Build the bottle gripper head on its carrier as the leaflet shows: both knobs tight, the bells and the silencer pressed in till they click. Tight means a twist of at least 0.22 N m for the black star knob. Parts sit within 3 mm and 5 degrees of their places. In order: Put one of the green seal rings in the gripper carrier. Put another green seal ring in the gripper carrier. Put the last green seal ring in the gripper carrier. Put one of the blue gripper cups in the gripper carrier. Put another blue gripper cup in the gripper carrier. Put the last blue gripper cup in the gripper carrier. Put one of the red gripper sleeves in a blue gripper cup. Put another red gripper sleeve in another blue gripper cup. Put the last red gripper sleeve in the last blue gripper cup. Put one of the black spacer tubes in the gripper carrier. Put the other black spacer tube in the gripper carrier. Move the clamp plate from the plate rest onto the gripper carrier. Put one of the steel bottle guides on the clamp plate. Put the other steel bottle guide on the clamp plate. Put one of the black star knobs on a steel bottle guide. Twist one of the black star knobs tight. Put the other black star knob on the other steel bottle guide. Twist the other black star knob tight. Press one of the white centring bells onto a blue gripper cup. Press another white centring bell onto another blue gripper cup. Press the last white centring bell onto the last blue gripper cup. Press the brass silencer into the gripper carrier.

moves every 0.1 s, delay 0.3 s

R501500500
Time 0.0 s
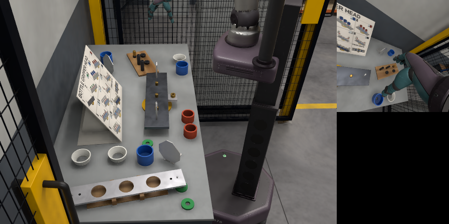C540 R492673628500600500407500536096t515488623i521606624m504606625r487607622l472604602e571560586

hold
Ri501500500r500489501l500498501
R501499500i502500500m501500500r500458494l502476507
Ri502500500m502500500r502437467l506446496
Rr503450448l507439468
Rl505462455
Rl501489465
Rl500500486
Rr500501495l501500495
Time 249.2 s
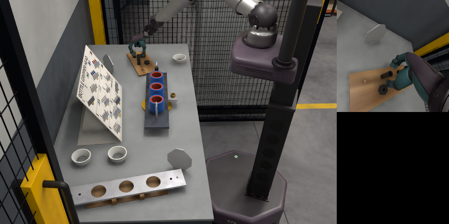C540 R458744668500600499405500532044t515518625i524576625m507577626r490540566l479539559e546631638

hold
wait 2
Rt500506500i500495500m500494500
hold
Ri500495500m500494500
Rt500505500i500495500m500494500
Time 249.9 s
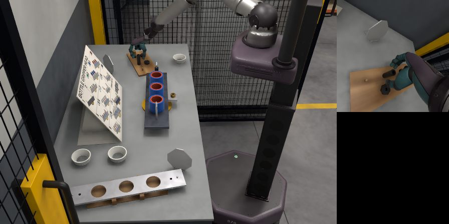C540 R458747668500600499405500532044t515518625i524576625m507577626r490540566l479539559e545635639

Rt500505500i500495500m500494500
Rt500505500i500495500m500494500
Rt500505500i500495500m500494500
Rt500505500i500495500m500494500
Rt500505500i500495500m500494500
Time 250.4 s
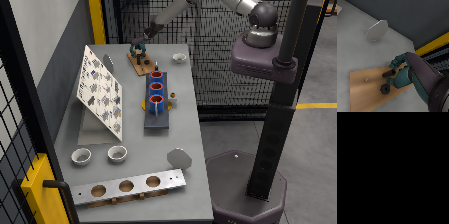C540 R458747668500600499405500532027t515526625i524568625m507567626r490540566l479539559e545635639

Rt500506500i500495500m500494500
Rt500501499i500495500m500499499
Rt500504499i500499500m500498499
Rt500509497i499498499m499496498r500500499l500501499
Rt501512497i499497498m499495498r500500497l500500497
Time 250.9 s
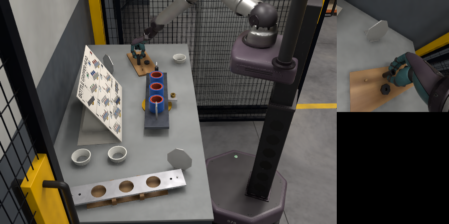C540 R458747668500600499405500532014t515531625i524561626m507559626r490540566l479539559e545635639

Rt501509497
Rt501508498r500500497l500500497
Rr500500497
Rl501501498
Rt500508498r500500497l500501498
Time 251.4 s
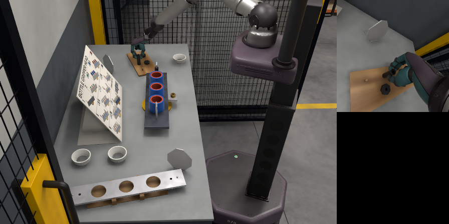C540 R458747668500600499405500532012t515533624i524561625m506558626r490540563l479539557e545635639

hold
hold
Rr500501499l500501499
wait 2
R501494499t500512497i499494499m500494498r499501499l500500499
R502487499t500513496i499494498
R502477500r500501498l500501499
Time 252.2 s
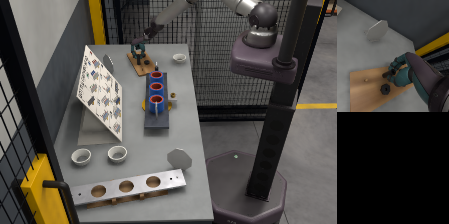C540 R458747668500600499405500532012t515532624i524561625m506558625r490541558l478541553e545635639

R502470499m500494497
R502464495500499500500t501512496i499494498r500501499
R502460489r500501499
R502457480500498500500
R503455472500497500500
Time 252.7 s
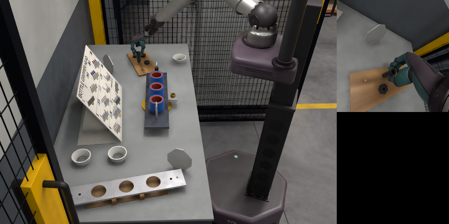C540 R459741668500600499405500532011t515533624i524561625m506558626r490542557l478542552e546629638

R505455468500496499500
R506455466500496499500t501513496i498493498l500500499
R507457464500496500500t501514496m499493497
R507461461500496500500t501516495i498492497
R508467458500496500500i499491497m500492496
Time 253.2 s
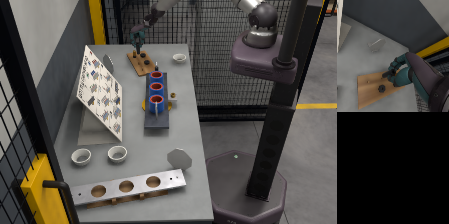C540 R459724660500600499404500529011t515533624i524561625m506558625r490543556l478542551e549612633

R509473456499495500500t501514496i499492498m500493497
R511481451499495500500t501513496i499493498m500494497
R512488447499494500500t501512497i499494498
R514494444500494499500m500494498
R516497444500494499500
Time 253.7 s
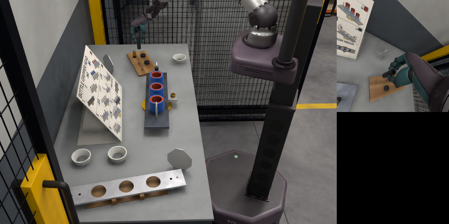C540 R462708643500600500403500523011t515533624i524560625m506558625r490543556l478542551e552595624

R515498444500494500500
R514498444500494500500
R512497444500494500500
R511497444500493500500
R512497446500493500500
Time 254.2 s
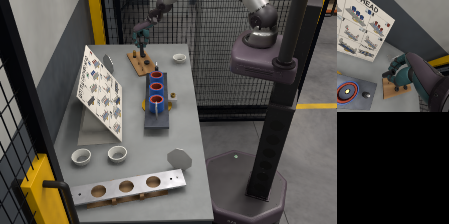C540 R468705620500600499401500515011t515533625i524560625m507558626r490543556l478542551e552585612

R514499447500494500500
R514499447500494500500
R513500445499494500500
R512499445500493499500
R512499445500493500500
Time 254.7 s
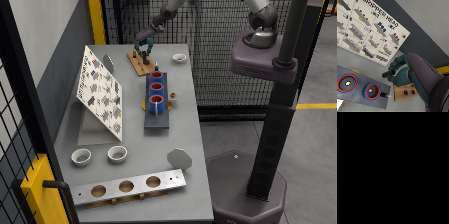C540 R473704597500600500400500505011t515533625i524560625m507558626r490543556l478542551e549579598

R512499445500494500500
R513500445500494500500
R513499444500494500500
R514499444500494500500
R514499443500494500500
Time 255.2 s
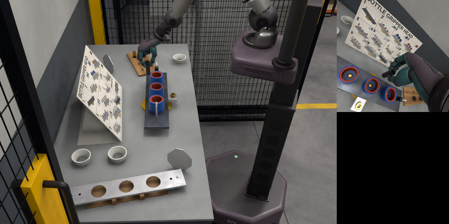C540 R478704574500600500400500496011t515533625i524560625m507558626r490543556l478542551e548575582

R514500444500494500500
R513500447500494500500
R513501451500494500500
R511504459500495500500
R509508467499496500500
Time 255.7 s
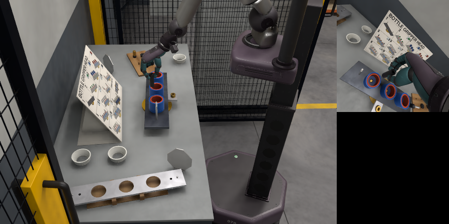C540 R483704549500600500401500487011t515533625i524560625m507558626r490543556l478542551e549574563

R506511479
R504512490
R503509497
R502506500
hold
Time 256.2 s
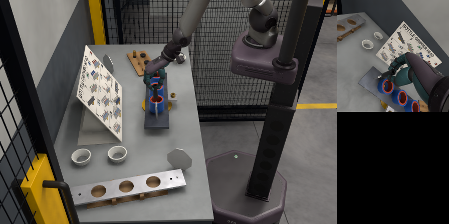C540 R487707532500600499402500481011t515533625i524560625m507558626r490543556l478542551e550575551

hold
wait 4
R501500502
hold
hold
R502499501
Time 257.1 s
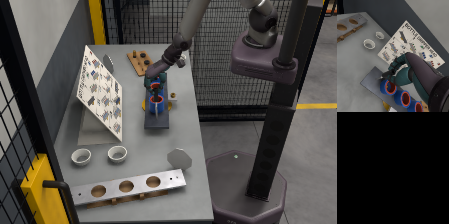C540 R488710531500600499402500480011t515533625i524560625m507558626r490543556l478542551e547577550

hold
hold
hold
hold
R501500501
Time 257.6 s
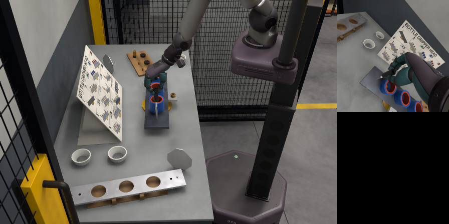C540 R488710532501600499402500480011t515533625i524560625m507558626r490543556l478542551e547577551

hold
R501501502
R502501501
R502502501t502513496
R501502501
R501502501
R501502501
R501502500
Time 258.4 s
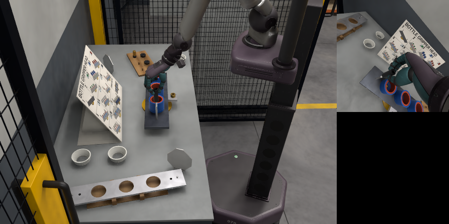C540 R488711532501600499402500480011t515533625i524560625m507558626r490543556l478542551e547578551

hold
R501501500
R502502501
R502503501
R502504501
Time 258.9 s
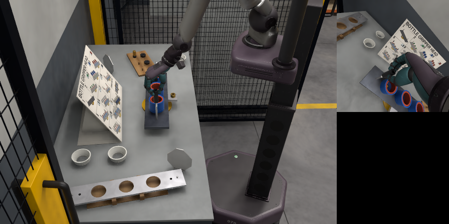C540 R488712532501600499402500480011t516533625i524561625m507558626r490543556l478542551e546578551

R501505501
R501505501
R501506501
R501506501
R501507501
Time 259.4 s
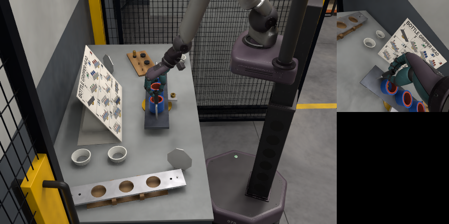C540 R488713532500600499402500480011t516533625i524561625m507558626r490543556l478542551e544580550

R501507501
R502506500
R501506500
R501505500
R501506500
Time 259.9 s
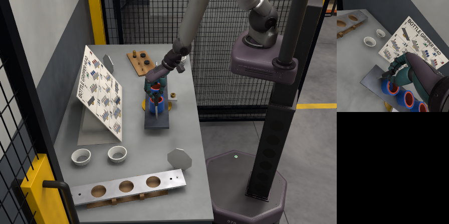C540 R488716532501600499402500480011t516533625i524561625m507558626r490543556l478542551e542582550

R501506501t500512496i498493498
R501507501
R501506501
R501506501
R501507501
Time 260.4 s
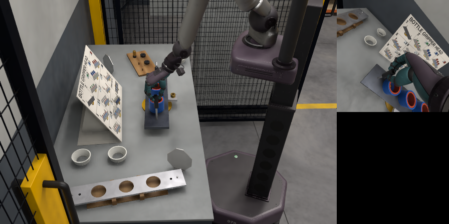C540 R488719532501600499402500480011t516533625i524561625m507558626r490543556l478542551e539584550

R501507501
R501507501
R501506501
R501506501
R501506500
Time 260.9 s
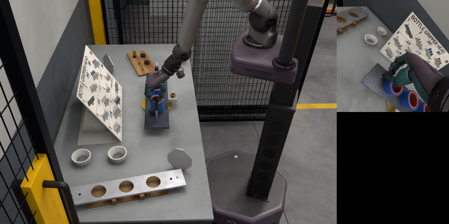C540 R488723532501600499402500480011t515532624i523560625m507557626r490543556l478542551e537586549

R500506500
R500507500
R501507500
R501508500t501515495m499495497
R500507500t501517495i499493498m499494497
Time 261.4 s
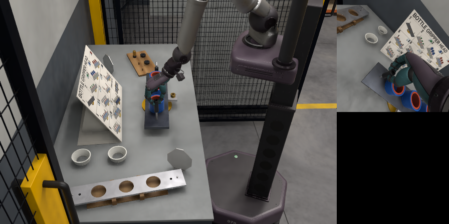C540 R488725532501600499402500480011t515532625i523560625m507557626r490543556l478542551e535589549

R501507501i499493497
R501506501t501518494i499492497
R501507501t501519494m500494497
R501507501
R501506501
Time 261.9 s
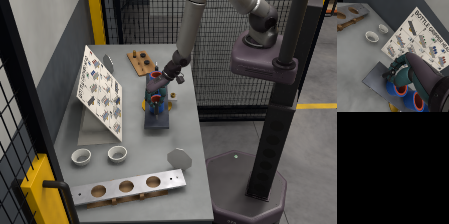C540 R488729532501600499402500480011t515532625i523559625m506556625r490543556l478542551e533592548

R501506501
R501507501
R501507501
R501507501
R501506501
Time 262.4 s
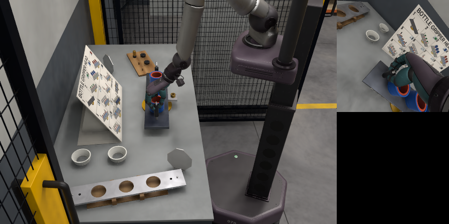C540 R488732532501600499402500480011t515532624i523559625m506557625r490543556l478542551e531594548

R501506501
R501504501
R501504501
R501504500
R501504500
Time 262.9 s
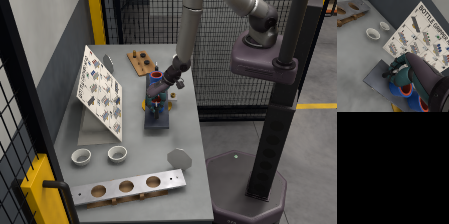C540 R488735532501600499402500480011t515533624i523560625m506557625r490543556l478542551e529597548

R501503500
R502502501
hold
hold
R502500501t501513496i499494498m500495498
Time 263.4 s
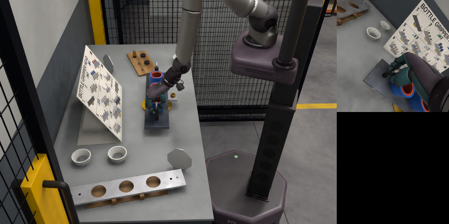C540 R488737532501600499402500480011t515533624i523559625m506557625r490543556l478542551e528599547

R502499501t500505499i500498500m500498500
R502498501t500499500i500501500m500501500
R501498501t500497500i500503500m500503500
Rt500495500i500505500m500505500
Rt500484499i500517500m500516499r500500503l501498503
Rt500487500i500513500m500517500r500499504l500499503
Rt500492500m500512500r500498507l501498506
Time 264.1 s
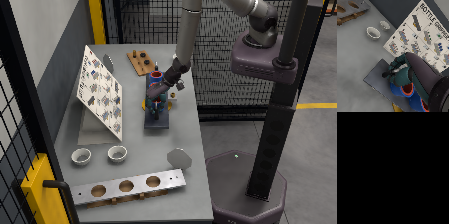C540 R488737532500600499402500480015t515530625i523561625m506559625r490543556l478542551e528598547

Rr500499504l500499503
Rr500500504l501498503
R502495501r500500502l501499503
R502488500r500500502
R502478500r500500502
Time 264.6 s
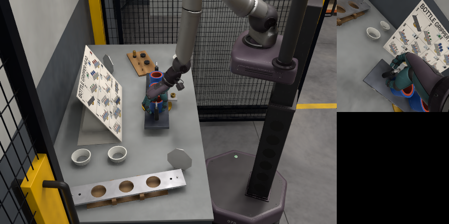C540 R488736532500600499402500480044t514517625i524576625m506576625r490541562l478540556e528598548

R502468500
R502460500r500499501l500500501
R502453498500499500500
R502455493501496500500
R501463486501492500500
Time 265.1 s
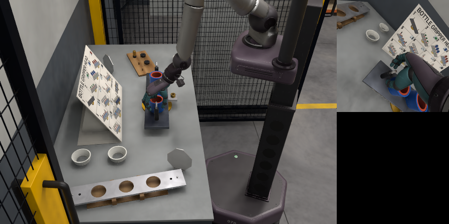C540 R488731532500600499402500480044t515517625i524576625m506576625r490541565l479539559e532593548

R501476477500487500500
R501488470500483500500
R502494466500481500500
R503496464500480500500
R503497464499479501500
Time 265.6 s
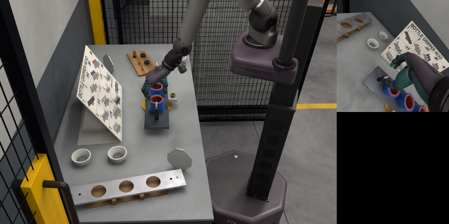C540 R488714528500600500404500473044t515517625i524576625m506576625r490540566l479539560e543580550

R503498464499479501500
R503499465499479500500
R503498464500479500500
R502497464500480500500
R502498463499480500500
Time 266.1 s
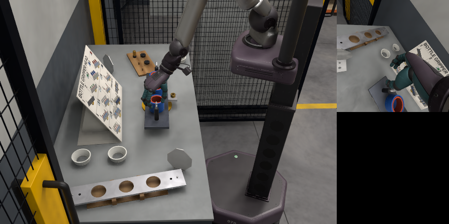C540 R489713513500600500416500446044t515517625i524576625m506576625r490540566l479539560e541582554

R502498463499480500500
R502499463499479500500
R501499462499479501500
R502500461499479500500
R502501460500480500500
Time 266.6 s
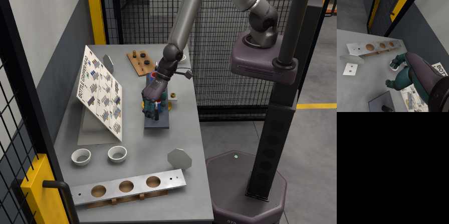C540 R489712497501600500436500423044t515517625i524576625m506576625r490540566l479539560e534587559

R502503461500480500500
R502504461500480500500
R502504462499479500500
R502503463499479500500
R504502464499479501500
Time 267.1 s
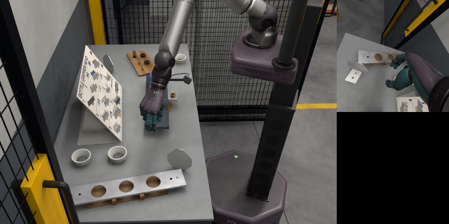C540 R490713480500600500462500407044t515517625i524576625m506576625r490540566l479539560e525598562

R505502464499480501500
R505502463499480500500
R504503464500481500500
R503503468500482500500
R504503474500485500500
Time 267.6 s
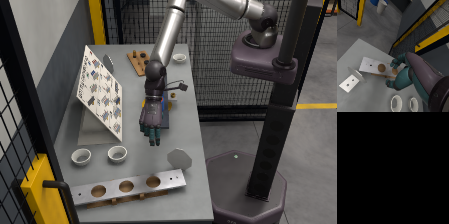C540 R491715464500600500492500400044t515517625i524576625m506576625r490540566l479539560e517615561

R503502479499488500500
R502501486499492500500
R502500492
hold
hold
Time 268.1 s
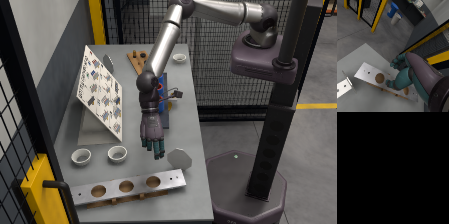C540 R492716451500600500517500401044t515517625i524576625m506576625r490540566l479539560e514628552

hold
B501501500
B508505500
B520512500
B534520500
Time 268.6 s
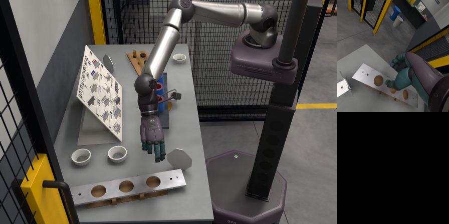C540 R492716449500600499521499402044t515517625i524576625m506576625r490540566l479539560e514630551

B544525500
B547527500
B543525500
B534520500
B521512500
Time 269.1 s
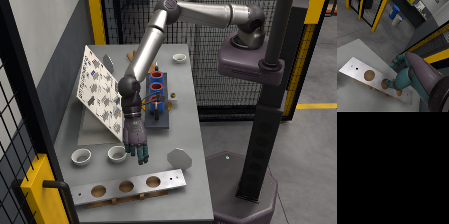C540 R475717445500600500521500402044t515517625i524576625m506576625r490540566l479539560e500631548

hold
hold
hold
hold
hold
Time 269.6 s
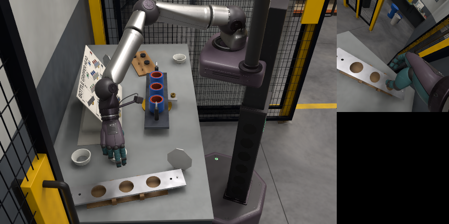C540 R460717443501600499521499402044t515517625i524576625m506576625r490540566l479539560e482630546

hold
hold
hold
Ri500501500
Rt500495501i500507502m500503501r500499503
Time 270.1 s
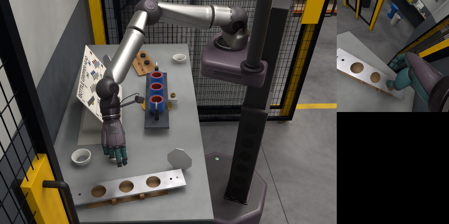C540 R461716443500600499520499402044t515517625i524576625m506576625r490540566l479539560e483630546

Rt500485501i499514502m499512501r499499520l501497508
Rt500476500i498523500m498522501r497521547l499506533
Rt501477497i498522497m498523499r497550551l495535547
Rm498518499r498561532l490562533
Rr500546508l493554511
Rr501519499l497533494
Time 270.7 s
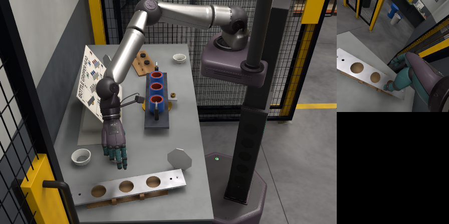C540 R461716443500600499520499402082t515498625i522597627m505593627r489547603l480538583e483630546

Rt500499500r500509499l501512495
R501501501l501506497
R502506500
R502513499
R503524498
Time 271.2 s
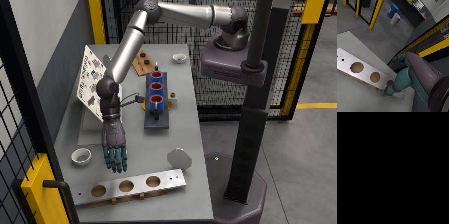C540 R461716443500600499521499402096t515488623i521603625m504606626r488605622l471603603e483630546

R502533498
R503537498
R504538498
R504538498
R504538498
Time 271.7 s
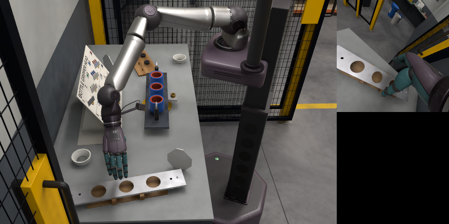C540 R461725443501600500521499402096t515488623i521604625m504606626r487607622l472604603e482635544

R503537498
R503534499
R502528500
R503520501
R503511501
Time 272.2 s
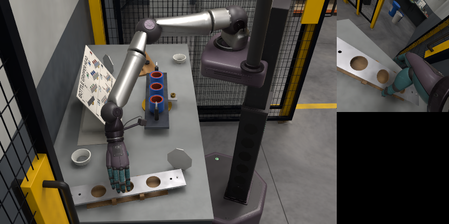C540 R462742442501600500521499402096t515488623i521604625m504606626r487607622l472604603e483647540

hold
hold
hold
hold
hold
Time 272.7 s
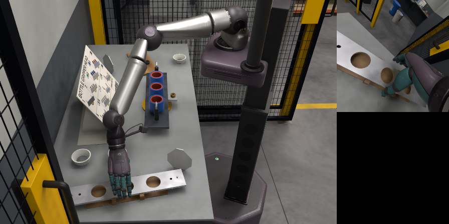C540 R462749442500600499521499402096t515488623i521604625m504606626r487607622l472604603e483653539

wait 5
R501501501
R500503501
R500505501501499500500
R500506501
R500506501
R500506501
R500506501
R501506500
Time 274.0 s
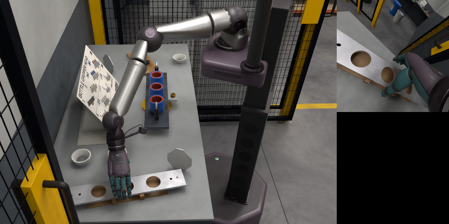C540 R462751442501600500521500402096t515488623i521604625m504606626r487607622l472604603e484654538

R502506500
R502505500
R501505501
R501504501
R501503501
